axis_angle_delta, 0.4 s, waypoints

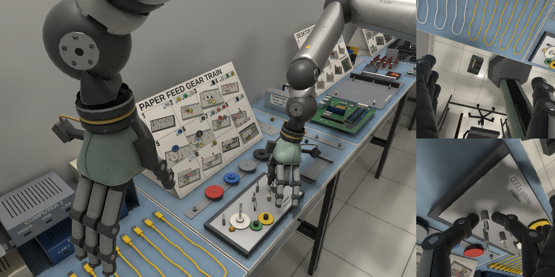R 413 -98 844, 15 24 -96, -65 76 9, 16, tips 0 -18 145, 23 88 140, 0 16 146, -23 88 140. L 474 341 1121, 0 0 -100, 0 -100 0, 126, tips 0 76 145, 23 -74 147, 0 -74 147, -23 -74 147. Base. Camera 233 533 1426, 44 -71 -55, -87 -49 -5

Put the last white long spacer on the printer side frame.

right position: 0.0 0.0 0.0; rotation: 0.48 -0.44 0.76 0.2; gripper: 2.8; thumb: 0.0 -0.8 0.0; index: 0.0 1.4 -1.0; middle: 0.0 0.3 0.0; ring: 0.0 1.5 -1.0
left position: 0.0 0.0 0.0
base: 0.0 0.0 0.0
